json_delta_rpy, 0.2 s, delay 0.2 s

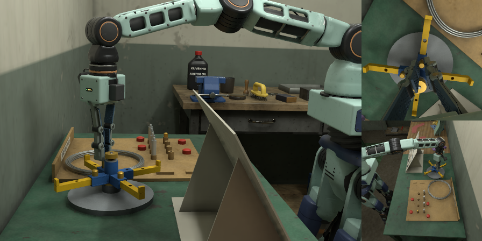R 705 145 957, 0 0 -100, -59 -81 0, 13. Base. Camera 640 1147 1249, -12 -97 -21, -99 11 4

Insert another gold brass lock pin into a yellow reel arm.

{"arm": {"position": {"x": -0.2, "y": -0.2, "z": -2.6}, "grip": 0.06}}
